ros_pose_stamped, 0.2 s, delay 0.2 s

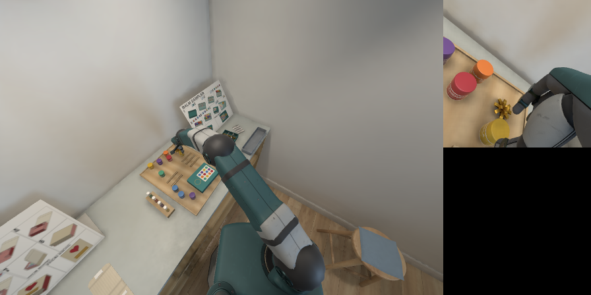R 554 542 71, 5 -4 -100, 62 79 0, 25, tips 15 19 124, 15 75 125, 6 43 74. Base. Head 9 51. Camera 15 185 815, 62 10 -78, 16 -99 0
pose: {position: {x: 0.5539, y: 0.5423, z: 0.0708}, orientation: {x: 0.325, y: 0.945, z: -0.012, w: 0.032}}
gripper: {position: 0.0248}
thumb: {thumb_x: 0.0147, thumb_y: 0.0192, thumb_z: 0.1244}
index: {index_x: 0.0154, index_y: 0.0746, index_z: 0.1253}
middle: {middle_x: 0.0064, middle_y: 0.0432, middle_z: 0.0737}
base: {forward: 0.0000, left: 0.0000, turn_left: 0.000}
head: {pan: 0.159, tilt: 0.890}

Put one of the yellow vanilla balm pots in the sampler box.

pose: {position: {x: 0.5546, y: 0.5420, z: 0.0490}, orientation: {x: 0.325, y: 0.945, z: -0.012, w: 0.032}}
gripper: {position: 0.0179}
thumb: {thumb_x: 0.0157, thumb_y: 0.0242, thumb_z: 0.1244}
index: {index_x: 0.0154, index_y: 0.0706, index_z: 0.1253}
middle: {middle_x: 0.0064, middle_y: 0.0433, middle_z: 0.0734}
